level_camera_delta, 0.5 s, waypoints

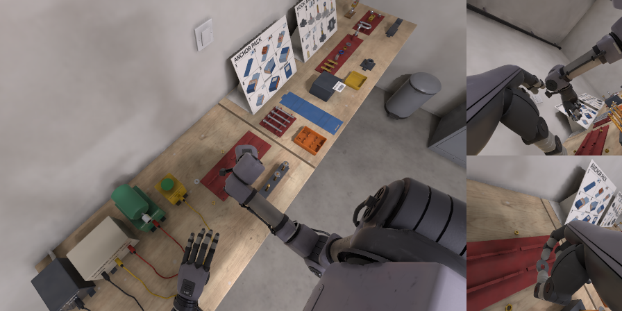R 31 749 345, 2 100 0, -5 0 100, 10, tips 15 28 108, 22 61 109, 5 45 64, -12 42 58, -28 40 52. L -64 675 41, 28 43 86, -13 91 -40, 96, tips 15 12 123, 26 -105 124, 5 -106 125, -16 -106 122, -40 -102 103. Base. Head -52 63. Camera 1669, 0 89 45, 100 0 0

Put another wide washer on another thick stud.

R573487447499476499490t501505498i500496498m500500500r500500500l500500500 L500500500500500500500t500500500 B500500500
